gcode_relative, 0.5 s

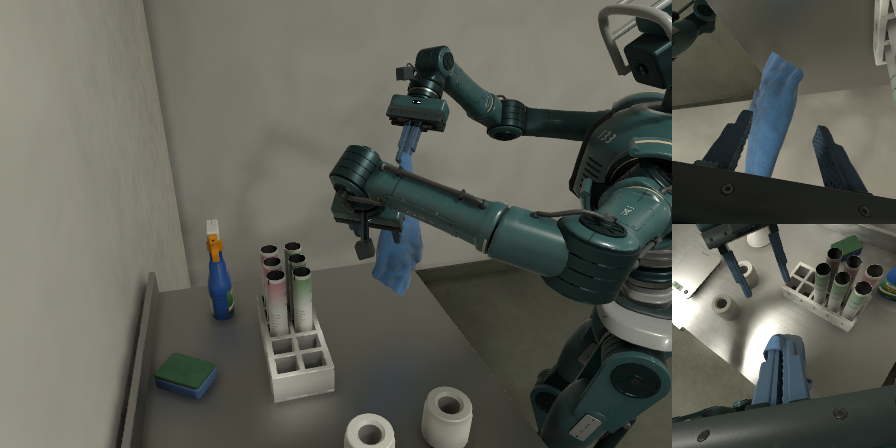R 456 244 364, -1 65 -76, 100 1 0, 2. L 434 396 273, 11 -63 -77, 98 18 0, 60. Camera 131 1067 668, 45 -77 -46, -86 -50 0

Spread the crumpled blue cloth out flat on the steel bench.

T1 G91 G1 X0.0 Y0.0 Z0.0 A0.0 B0.0 C0.0 S0.0
